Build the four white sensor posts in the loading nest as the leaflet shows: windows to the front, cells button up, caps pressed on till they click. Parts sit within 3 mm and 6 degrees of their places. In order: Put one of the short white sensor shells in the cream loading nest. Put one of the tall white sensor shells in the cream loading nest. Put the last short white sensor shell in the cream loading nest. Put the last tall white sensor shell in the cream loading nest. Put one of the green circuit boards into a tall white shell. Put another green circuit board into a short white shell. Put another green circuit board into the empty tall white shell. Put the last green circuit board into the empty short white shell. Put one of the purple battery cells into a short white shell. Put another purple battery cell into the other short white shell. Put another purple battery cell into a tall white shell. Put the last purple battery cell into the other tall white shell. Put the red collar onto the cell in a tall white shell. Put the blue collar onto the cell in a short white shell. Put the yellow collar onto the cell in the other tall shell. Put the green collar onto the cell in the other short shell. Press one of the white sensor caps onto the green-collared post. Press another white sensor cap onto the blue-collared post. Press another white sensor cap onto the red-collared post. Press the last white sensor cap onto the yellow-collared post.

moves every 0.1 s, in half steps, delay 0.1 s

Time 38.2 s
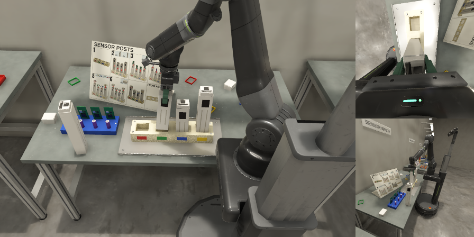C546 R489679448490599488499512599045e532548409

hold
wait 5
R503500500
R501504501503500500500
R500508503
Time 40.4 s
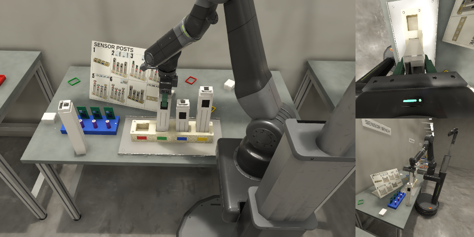C546 R488683447494600494501506600045e528550410

R493520487
R497524497506498497500
R500528500
R500530500501500499500
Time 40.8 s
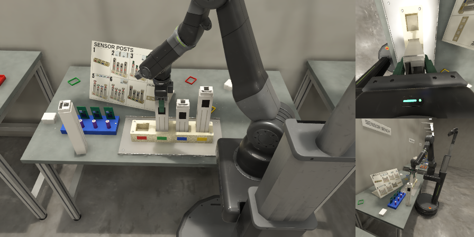C546 R486688445499600500501500600045e523552407

R500524500
R500514500
hold
R503500500
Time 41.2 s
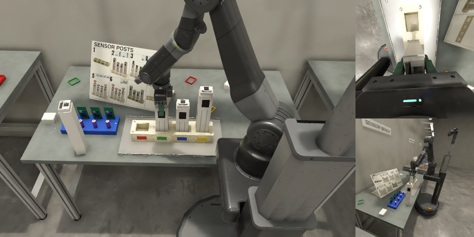C546 R486692445500600500501500600045e519555409

hold
hold
R503502500500500500515
R503502500500500500513
hold
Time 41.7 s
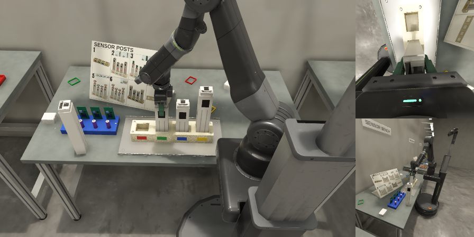C546 R486692445500600500501500600046e519555409

hold
hold
hold
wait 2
R503482500
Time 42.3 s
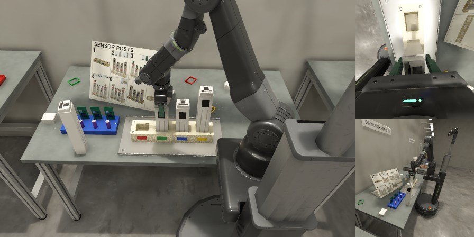C546 R486693445500600500501500600058e518555409

R503460500
R501436501501498501500
R496422501500496500513
R484428496500492500500
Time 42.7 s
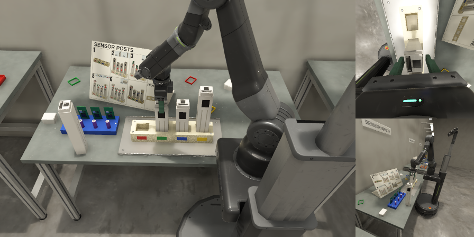C546 R486685445500600501500499600058e524551406

R467446491500482500500
R443464484500468500500
R422476477500456500500
R405478472500444500500
